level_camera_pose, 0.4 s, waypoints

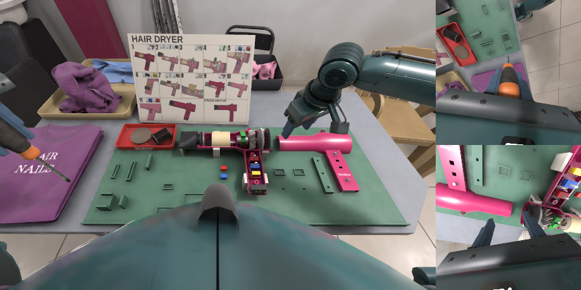R 219 375 353, 0 98 18, -90 8 -42, 61. L -332 225 190, 0 100 1, -50 1 -86, 29. Base. Head 0 52. Camera 509, 0 78 62, 100 0 0
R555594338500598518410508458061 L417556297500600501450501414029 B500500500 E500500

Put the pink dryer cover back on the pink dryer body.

R592611335500593537400501498061 L417556297500600501450501414000
